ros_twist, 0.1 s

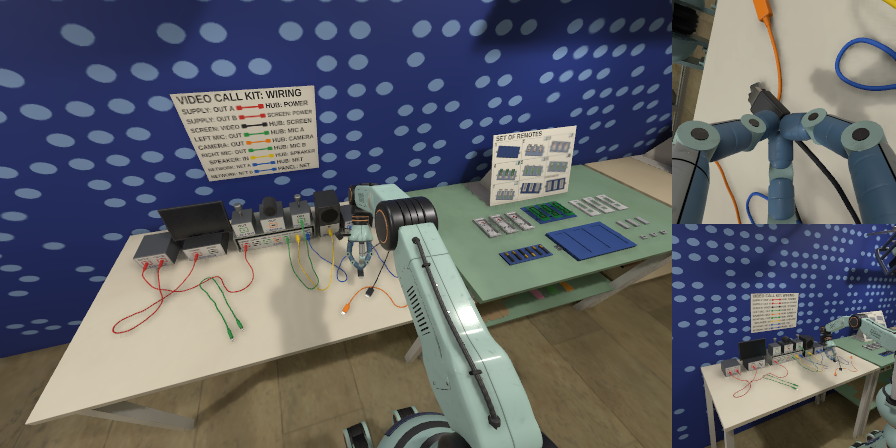R 491 -9 66, -62 15 -77, 75 -16 -64, 2, tips 0 -12 146, 7 1 142, -7 1 142. Base. Head -14 44. Camera 52 190 731, 70 -17 -69, -24 -97 0

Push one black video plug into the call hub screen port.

twist: {linear: {x: -0.138, y: 0.192, z: 0.021}, angular: {x: 0.03, y: 0.03, z: -1.05}}
gripper: {position: 0.000}
thumb: {thumb_x: 0.000, thumb_y: 0.000, thumb_z: 0.000}
index: {index_x: 0.000, index_y: 0.000, index_z: 0.000}
middle: {middle_x: 0.000, middle_y: 0.000, middle_z: 0.000}
cmd_vel: {linear: {x: 0.000, y: 0.000}, angular: {z: 0.00}}
head: {pan: 0.00, tilt: 0.00}
